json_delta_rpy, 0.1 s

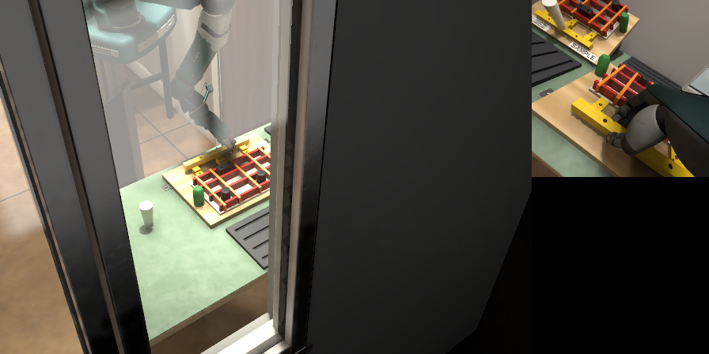R 389 3 32, 12 25 -96, 91 -41 1, 14, tips 16 33 123, 24 63 125, 6 62 124. Base. Camera 1104 -1374 1257, -29 69 -66, 92 39 1

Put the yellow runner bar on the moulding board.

{"arm": {"position": {"x": 0.9, "y": -0.2, "z": -2.0}, "rotation": {"roll": -0.5, "pitch": 0.2, "yaw": -0.1}, "grip": 0.00}}
